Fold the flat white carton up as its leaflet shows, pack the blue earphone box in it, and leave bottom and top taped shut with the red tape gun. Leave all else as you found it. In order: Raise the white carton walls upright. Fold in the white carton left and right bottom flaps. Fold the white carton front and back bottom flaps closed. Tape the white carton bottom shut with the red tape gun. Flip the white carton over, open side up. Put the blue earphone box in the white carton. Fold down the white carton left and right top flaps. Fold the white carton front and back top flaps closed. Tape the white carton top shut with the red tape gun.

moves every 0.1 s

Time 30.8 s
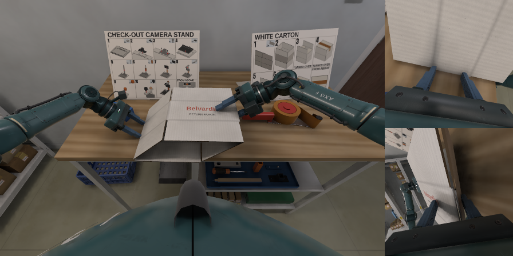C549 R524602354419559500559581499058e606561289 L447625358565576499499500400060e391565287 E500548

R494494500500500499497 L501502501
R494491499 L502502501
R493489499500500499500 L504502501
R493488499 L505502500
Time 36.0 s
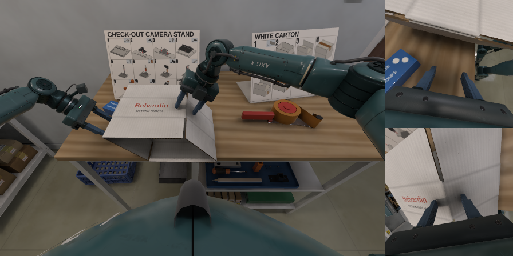C549 R493597354456590501590544499056e577543309 L421612348565576500499500400060e378558275 E500548

R490509500500500496500e485496504 L484495480
R490509500500500496500 L487495480
R491509500500500496500 L490495481
R493511499500500495500 L493495484
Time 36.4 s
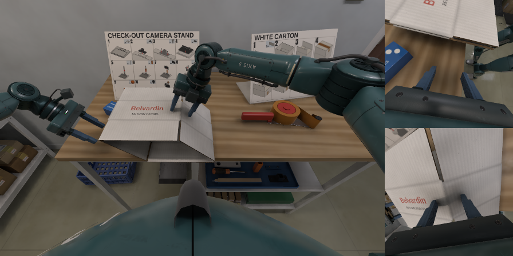C549 R489599354461592501592539499056e570543311 L416610340565576500499501400060e373555266 E500548

R493515499499500495500 L495496487
R491518499499499495500 L495497488
R492521498499499494500 L495498490
R492525497499500493500 L495498491
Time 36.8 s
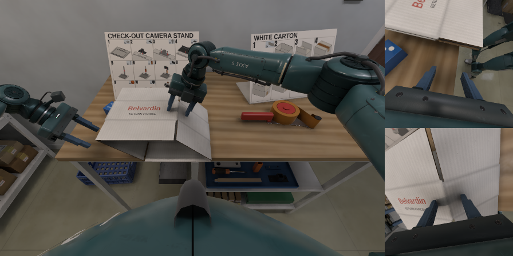C548 R486599355464593502593536500057e566542312 L414609335564576500499501400060e369553261 E500548

R492528497498500492500 L496498491
R493532497498500491500 L496499492
R493535497498500491500 L497501494
R495536497 L498502498
